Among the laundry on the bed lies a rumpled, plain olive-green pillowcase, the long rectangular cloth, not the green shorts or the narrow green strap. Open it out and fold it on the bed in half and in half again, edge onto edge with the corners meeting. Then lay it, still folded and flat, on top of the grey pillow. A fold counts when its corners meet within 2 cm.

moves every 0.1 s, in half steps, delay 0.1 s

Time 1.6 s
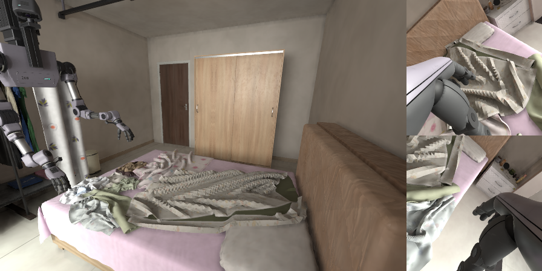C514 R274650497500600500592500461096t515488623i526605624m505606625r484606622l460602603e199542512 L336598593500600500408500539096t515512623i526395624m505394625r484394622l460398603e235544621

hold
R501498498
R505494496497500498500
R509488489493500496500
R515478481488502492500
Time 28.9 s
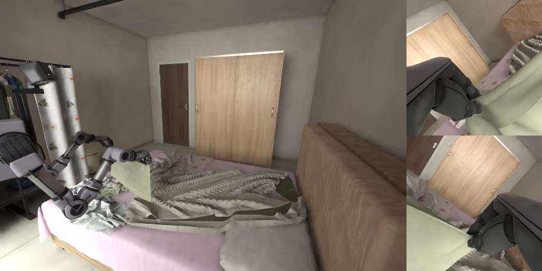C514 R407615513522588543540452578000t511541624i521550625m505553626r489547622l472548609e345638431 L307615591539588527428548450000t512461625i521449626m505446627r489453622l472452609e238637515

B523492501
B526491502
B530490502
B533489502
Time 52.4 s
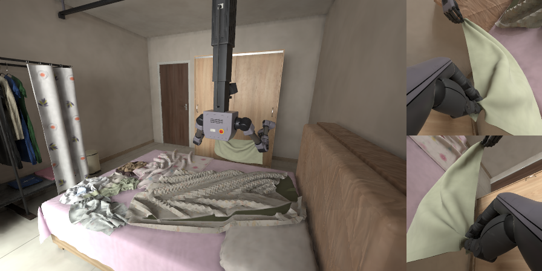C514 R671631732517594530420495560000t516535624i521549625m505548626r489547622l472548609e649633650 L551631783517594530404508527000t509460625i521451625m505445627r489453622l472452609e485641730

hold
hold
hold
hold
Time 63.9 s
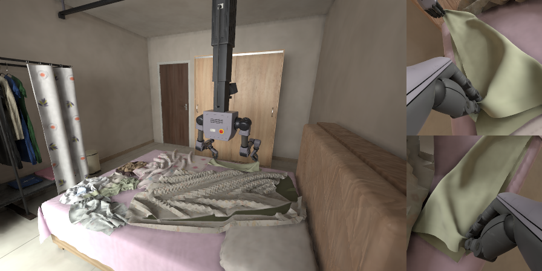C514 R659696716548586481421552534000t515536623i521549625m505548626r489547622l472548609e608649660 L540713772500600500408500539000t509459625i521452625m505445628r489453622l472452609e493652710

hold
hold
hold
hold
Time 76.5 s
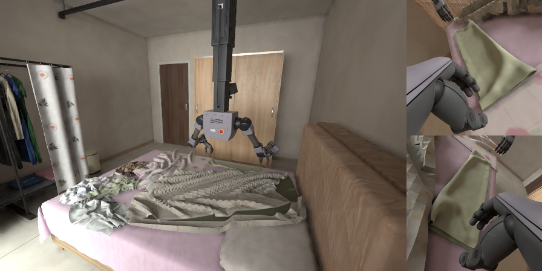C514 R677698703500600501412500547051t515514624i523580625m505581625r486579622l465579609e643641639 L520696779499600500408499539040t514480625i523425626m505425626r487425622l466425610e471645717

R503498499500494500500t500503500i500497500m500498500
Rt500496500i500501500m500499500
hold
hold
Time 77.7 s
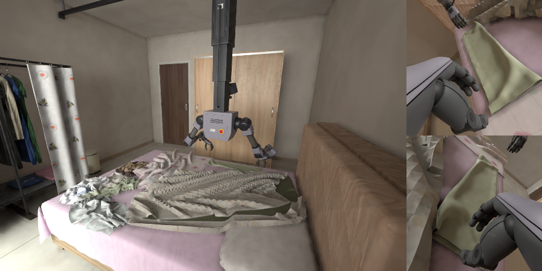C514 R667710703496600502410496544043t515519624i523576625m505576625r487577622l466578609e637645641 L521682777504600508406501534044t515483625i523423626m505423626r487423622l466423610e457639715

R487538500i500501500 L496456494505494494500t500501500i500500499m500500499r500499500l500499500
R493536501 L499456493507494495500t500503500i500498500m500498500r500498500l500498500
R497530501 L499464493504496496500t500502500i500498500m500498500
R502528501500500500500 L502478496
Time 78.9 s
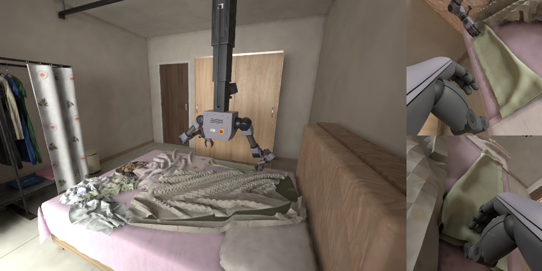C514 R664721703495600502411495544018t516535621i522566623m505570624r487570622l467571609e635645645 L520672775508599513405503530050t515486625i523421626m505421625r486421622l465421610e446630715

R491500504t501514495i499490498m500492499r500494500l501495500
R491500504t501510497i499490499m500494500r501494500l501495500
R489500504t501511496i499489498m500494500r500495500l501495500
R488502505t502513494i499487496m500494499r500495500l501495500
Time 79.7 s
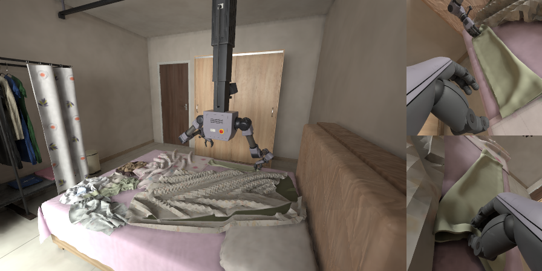C514 R661720705495600502410495544000t517546619i522561624m505561624r488558622l469559609e632646645 L521672775508599513405504530050t515486625i523421626m505421625r486421622l465421610e446630715

Rt502517492i499484495m500492498
R495500502
R497498501i499483494m500492497r500499500l500499500
R497500501t502519491m500491497r500498500l500498500
R497498501i499482493
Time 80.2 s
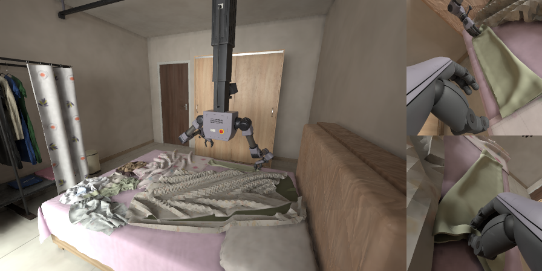C514 R661720705495600502411495544000t517546620i522560625m505560625r488556622l470558609e632647644 L520672775508599513405503530050t515486625i523421626m505421625r486421622l465421610e446630715

R494486504499500497500t502520490l500498500
R488472505497498496500m500490496r500498500
R483462507496498494500
R479458512496498494500t502520490i498481493
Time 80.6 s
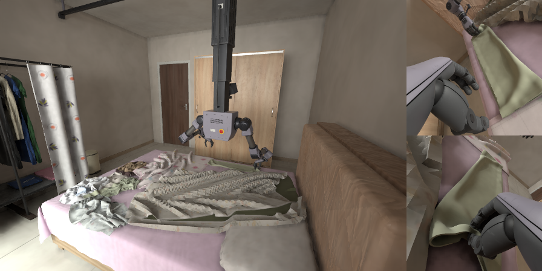C514 R659715706498600501410498543000t517546620i522561625m505559625r489554622l470555609e630648642 L520672775508599513405503530050t515486625i523421626m505421625r486421622l465421610e446630715

R470454516497496496500
R462452517500496500500t502521490l500499500
R453450521500496500500t502522489i498481492m500490496
R448452523500496500500i498480492r500499500l500499500
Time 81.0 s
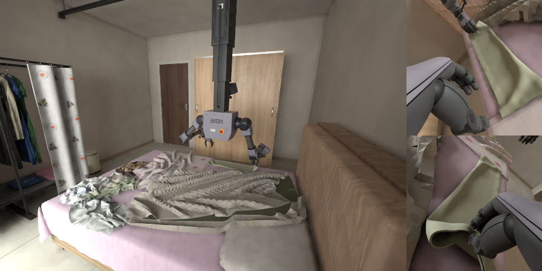C514 R651704710500600500409500541000t517546621i522561626m505559626r489553622l470555609e623651642 L520672775508599513405503530050t515486625i523421626m505421625r486421622l465421610e446630715

R445450526499496502500l500499500
R442450527499496502500m500489495
R449454526499496502500l500499500
R459462520500496500500r500499500
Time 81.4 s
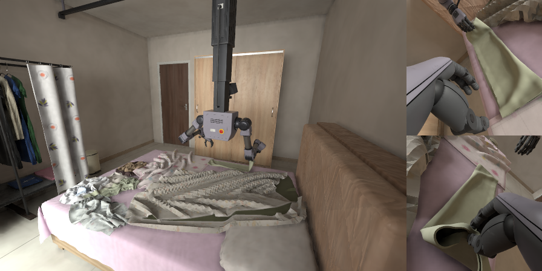C514 R640695715500600500408500539000t517546621i522561626m505559626r489553622l471554609e617652645 L520672775508599513405503530050t515486625i523421626m505421625r486421622l465421610e446630715

R477478511
hold
hold
R502500501499500502500
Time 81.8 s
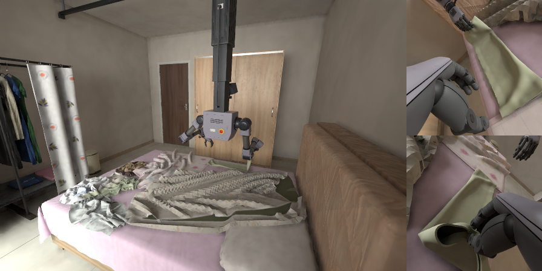C514 R636691716500600500407500537000t517546621i522561626m505559626r489552622l471553609e612653648 L520672775508599513405503530050t515486625i523421626m505421625r486421622l465421610e446630715

hold
hold
hold
Rt502522488
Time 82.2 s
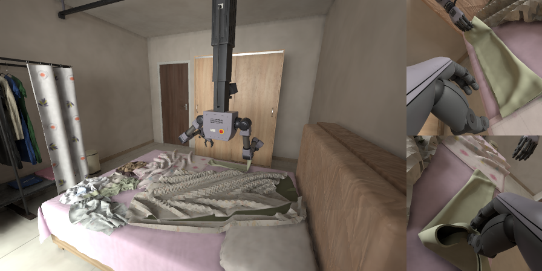C514 R636691717500600500407500537000t517546621i522561626m505559626r489552622l471553609e612652648 L520672775508599513405503530050t515486625i523421626m505421625r486421622l465421610e446630715

R501500498
hold
R498502499
hold
hold
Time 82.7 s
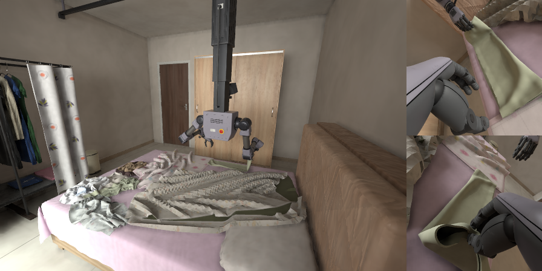C514 R636691716500600500407500537000t517546621i522561626m505559626r489552622l471553609e612652648 L520672775508599513405503530050t515486625i523421626m505421625r486421622l465421610e446630715

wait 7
B500502500
B499509500
B497519500
B496530500
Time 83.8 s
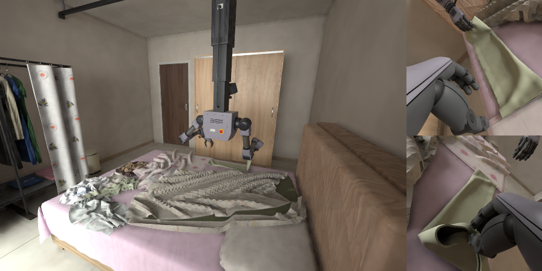C514 R635691717500600500407500537000t517546621i522561626m505559626r489552622l471553609e611653649 L520672776508599513405504530050t515486625i523421626m505421625r486421622l465421610e444630716

B495539500
B494547500
B493554500
R497500501 B493560500
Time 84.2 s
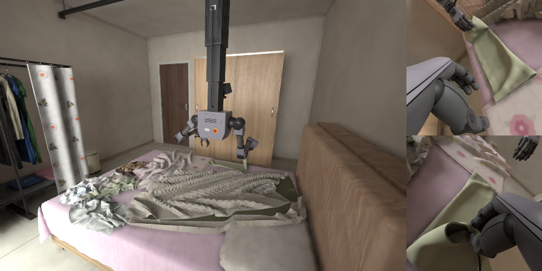C514 R620691723500600500407500537000t517546621i522561626m505559626r489552622l471553609e596653654 L505672782508599513405503530050t515486625i523421626m505421625r486421622l465421610e430630722

B492564500
B492566500
B492567500
B492567500
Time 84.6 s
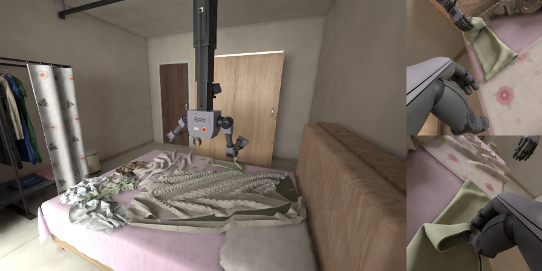C514 R594691734499600500407500537000t517546621i522561626m505559626r489552622l471553609e571652665 L479672793508599513405503530050t515486625i523421626m505421625r486421622l465421610e404630733

B492565500
B492561500
B493557500
B494551500
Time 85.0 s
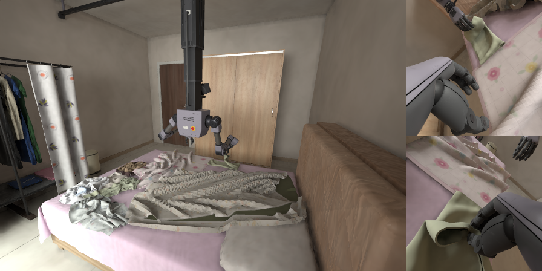C514 R568691745499600500407500537000t517546621i522561626m505559626r489552622l471553609e544652676 L452672804508599513405503530050t515486625i523421626m505421625r486421622l465421610e378630744

B494544500
B495536500
B497526500
L505502498 B498516500
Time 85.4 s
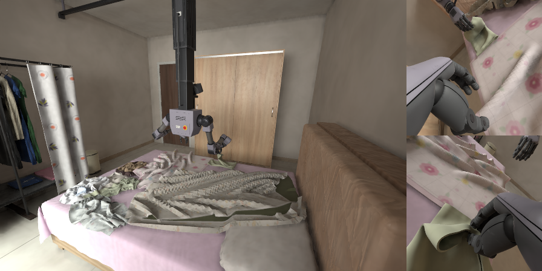C514 R548691753499600500407500537000t517546621i522561626m505559626r489552622l471553609e524652685 L432671812508599513405503530050t515486625i523421626m505421625r486421622l465421610e357630752

hold
hold
hold
hold
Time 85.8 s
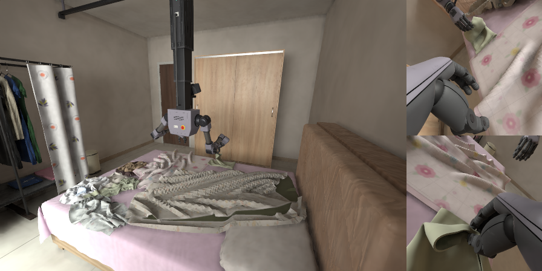C514 R546691754500600500407500537000t517546621i522561626m505559626r489552622l471553609e523652685 L431672813508599513405504530050t515486625i523421626m505421625r486421622l465421610e356631753

hold
hold
hold
hold
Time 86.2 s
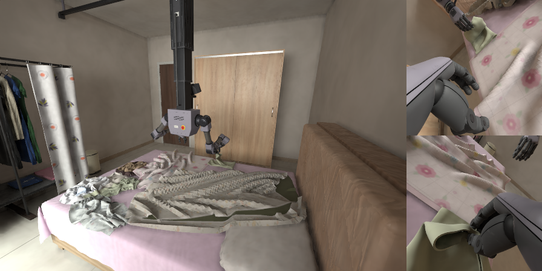C514 R546691754500600500407500537000t517546621i522561626m505559626r489552622l471553609e522652685 L430672813508599513405503530050t515486625i523421626m505421625r486421622l465421610e356631753

hold
hold
hold
R503500499
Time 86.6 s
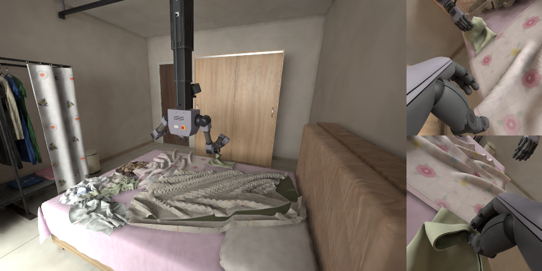C514 R546691754500600500407500537000t517546621i522561626m505559626r489552622l471553609e522652685 L430672813508599513405503530050t515486625i523421626m505421625r486421622l465421610e356631753

R505500498 B500502500
R506500496 B500504500
R506500496 B499505500
R508500497 B499506500
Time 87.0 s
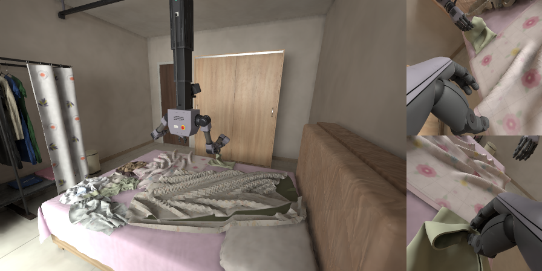C514 R547691754500600500407500537000t517546621i522561626m505559626r489552622l471553609e523652685 L430672813508599513405504530050t515486625i523421626m505421625r486421622l465421610e355631753

R514500494 B499507500
R519500494 B499509500
R519500494 B499510500
R517500493 B499511500
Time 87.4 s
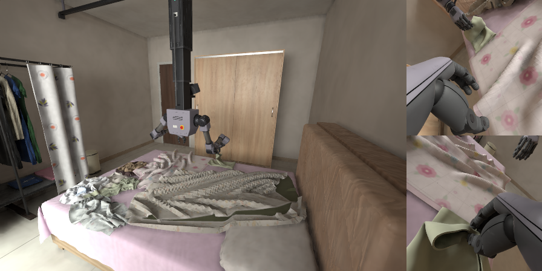C514 R546691754500600500407500537000t517546621i522561626m505559626r489552622l471553609e523652685 L427672814508599513405504530050t515486625i523421626m505421625r486421622l465421610e352630754

R521500490 B498512500
R525498490 B498513500
R526500488 B498514500
R528500489 B498515500
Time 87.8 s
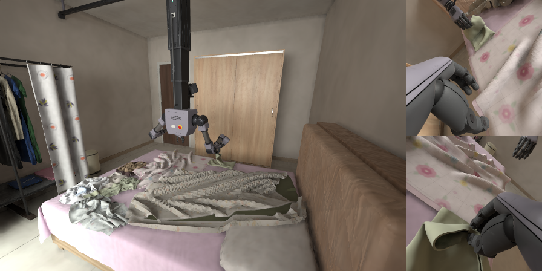C514 R546691754500600500407500537000t517546621i522561626m505559626r489552622l471553609e522651685 L422672816508599513405503530050t515486625i523421626m505421625r486421622l465421610e348630756

R528500489 B498515500
R526500488 B499516500
R530500486 B499516500
R530500488 B498517500
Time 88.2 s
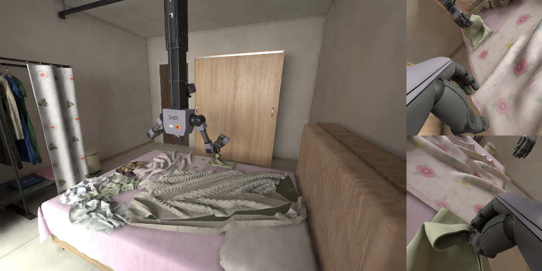C514 R546691754500600500407500537000t517546621i522561626m505559626r489552622l471553609e522650686 L416672819508599513405503530050t515486625i523421626m505421625r486421622l465421610e342630759

R530500488 B498516500
R530500486 B498517500
R531500487 B498517500
R530500488 B498517500
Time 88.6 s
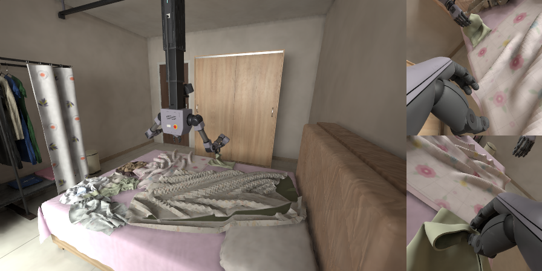C514 R546691754499600500407500537000t517546621i522560626m505559626r489552622l471553609e520648686 L409672822508599513405503530050t515486625i523421626m505421625r486421622l465421610e335630762

R529500487 B498516500
R529500487 B498516500
R529500487 B498515500
R528500489 B498515500
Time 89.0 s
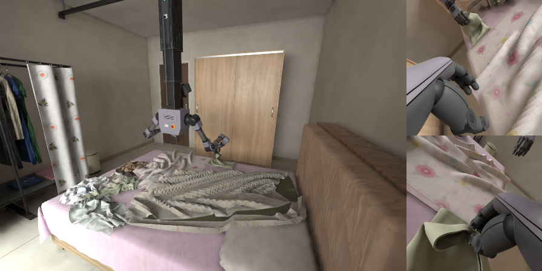C514 R546691754499600500407500537000t517546621i522560626m505559626r489552622l471553609e519646688 L403672825508599513405503530050t515486625i523421626m505421625r486421622l465421610e328630765

R525500490 B498514500
R522500491 B498513500
R523500489 B498512500
R522498491 B499511500
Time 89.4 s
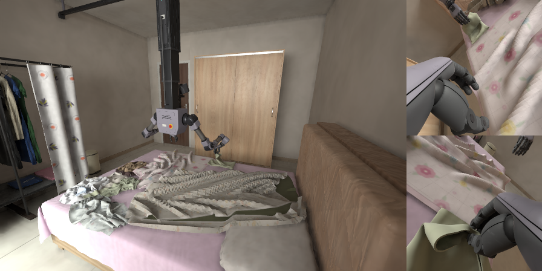C514 R545691754499600500407499537000t517546621i522560626m505559626r489552622l471553609e517644689 L397672827508599513405503530050t515486625i523421626m505421625r486421622l465421610e323630767

R520500492 B499510500
R517500493 B499509500
R514500494 B499508500
R512500495 B499507500
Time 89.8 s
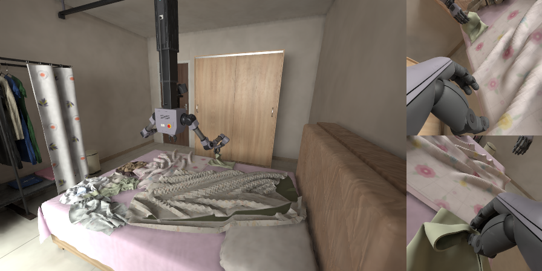C514 R545691754499600500407499537000t517546621i522560626m505559626r489552622l471553609e515642690 L393672829508599513405503530050t515486625i523421626m505421625r486421622l465421610e319630769

R510498498 B499506500
R505498498
R504500497 B500502500
hold
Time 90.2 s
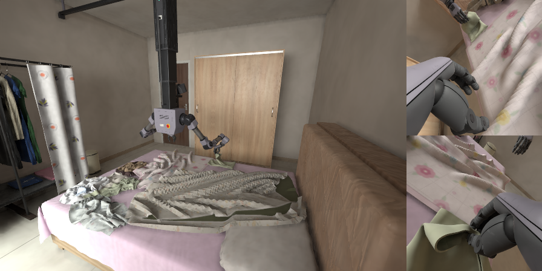C514 R545691754499600500407500537000t517546621i522560626m505559626r489552622l471553609e514641691 L391672830508599513405503530050t515486625i523421626m505421625r486421622l465421610e316630770

R503500499
hold
hold
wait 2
R486512506495498488500
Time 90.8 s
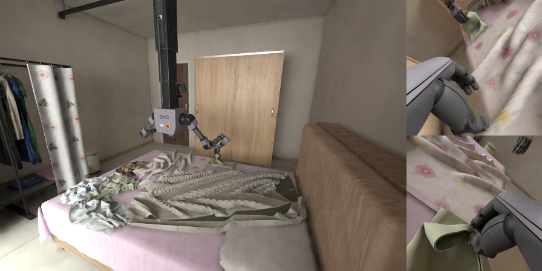C514 R545691754500600500407500537000t517546621i522560626m505559626r489552622l471553609e514641691 L391672830508599513405503530050t515486625i523421626m505421625r486421622l465421610e316631770

R469522513489498477500
R457530519487498471500
R456532521488498470500m500489495
R462532519488498470500i498479492
